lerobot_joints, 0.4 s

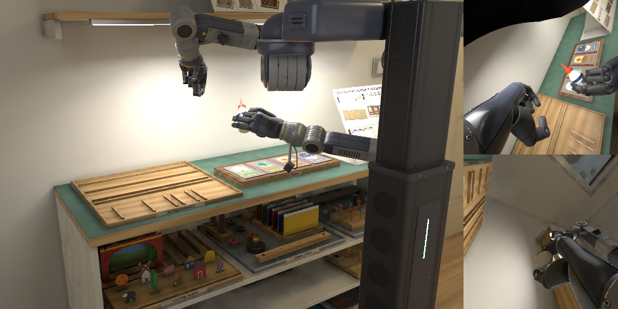R joints -16 -8 -27 105 -39 10 -32, 416 121 1048, 97 26 -1, -23 86 45, 9, tips 15 35 124, 23 59 125, 6 59 125, -10 43 57, -22 42 52. L joints -33 101 75 109 -69 -115 -107, 437 243 1140, 0 1 -100, -76 64 1, 11, tips 17 -28 106, 17 -66 108, 6 -43 74, -10 -41 66, -21 -39 60. Torso joints 628. Base. Camera -711 851 1337, 82 -51 -28, -53 -85 -1
{"right_j1.pos": -16.1, "right_j2.pos": -8.2, "right_j3.pos": -27.5, "right_j4.pos": 104.8, "right_j5.pos": -38.8, "right_j6.pos": 9.9, "right_j7.pos": -31.8, "right_grip.pos": 9, "right_thumb_x.pos": 15.1, "right_thumb_y.pos": 35.0, "right_thumb_z.pos": 123.7, "right_index_x.pos": 23.5, "right_index_y.pos": 58.8, "right_index_z.pos": 125.0, "right_middle_x.pos": 5.8, "right_middle_y.pos": 59.0, "right_middle_z.pos": 124.7, "right_ring_x.pos": -10.2, "right_ring_y.pos": 42.5, "right_ring_z.pos": 56.8, "right_little_x.pos": -22.0, "right_little_y.pos": 41.7, "right_little_z.pos": 51.8, "left_j1.pos": -33.1, "left_j2.pos": 100.6, "left_j3.pos": 74.8, "left_j4.pos": 108.7, "left_j5.pos": -69.4, "left_j6.pos": -115.1, "left_j7.pos": -107.3, "left_grip.pos": 12, "left_thumb_x.pos": 17.1, "left_thumb_y.pos": -28.3, "left_thumb_z.pos": 106.5, "left_index_x.pos": 17.3, "left_index_y.pos": -65.6, "left_index_z.pos": 108.0, "left_middle_x.pos": 6.4, "left_middle_y.pos": -43.4, "left_middle_z.pos": 73.8, "left_ring_x.pos": -9.6, "left_ring_y.pos": -40.5, "left_ring_z.pos": 65.7, "left_little_x.pos": -21.0, "left_little_y.pos": -38.6, "left_little_z.pos": 60.0, "t1.pos": 627.9, "forward.pos": 0.0, "left.pos": 0.0, "turn_left.pos": 0.0}

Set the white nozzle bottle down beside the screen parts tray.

{"right_j1.pos": -2.4, "right_j2.pos": -3.6, "right_j3.pos": -45.1, "right_j4.pos": 97.5, "right_j5.pos": -21.0, "right_j6.pos": 13.5, "right_j7.pos": -64.7, "right_grip.pos": 1, "right_thumb_x.pos": 14.3, "right_thumb_y.pos": 39.3, "right_thumb_z.pos": 122.6, "right_index_x.pos": 23.1, "right_index_y.pos": 56.9, "right_index_z.pos": 124.4, "right_middle_x.pos": 6.4, "right_middle_y.pos": 56.5, "right_middle_z.pos": 123.4, "right_ring_x.pos": -10.3, "right_ring_y.pos": 42.5, "right_ring_z.pos": 56.9, "right_little_x.pos": -21.6, "right_little_y.pos": 41.7, "right_little_z.pos": 51.7, "left_j1.pos": -33.1, "left_j2.pos": 100.6, "left_j3.pos": 74.8, "left_j4.pos": 108.7, "left_j5.pos": -69.4, "left_j6.pos": -115.2, "left_j7.pos": -107.4, "left_grip.pos": 12, "left_thumb_x.pos": 17.1, "left_thumb_y.pos": -28.3, "left_thumb_z.pos": 106.5, "left_index_x.pos": 17.2, "left_index_y.pos": -65.5, "left_index_z.pos": 108.6, "left_middle_x.pos": 6.4, "left_middle_y.pos": -43.3, "left_middle_z.pos": 73.5, "left_ring_x.pos": -9.7, "left_ring_y.pos": -40.6, "left_ring_z.pos": 65.5, "left_little_x.pos": -21.2, "left_little_y.pos": -39.1, "left_little_z.pos": 59.5, "t1.pos": 627.9, "forward.pos": -0.1, "left.pos": 0.0, "turn_left.pos": 0.0}
